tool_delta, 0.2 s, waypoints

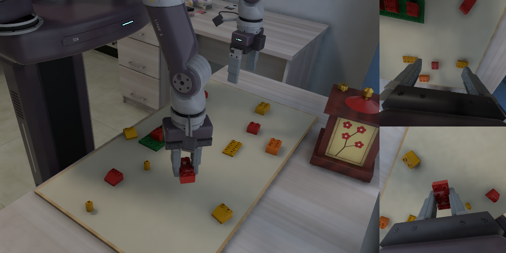R 16 499 564, 0 100 0, -98 0 -21, 31. L 170 414 884, 0 100 0, 58 0 81, 94. Base. Camera 583, 3 57 82, 100 -5 0

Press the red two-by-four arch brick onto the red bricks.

R462494502500499514469 L500500500
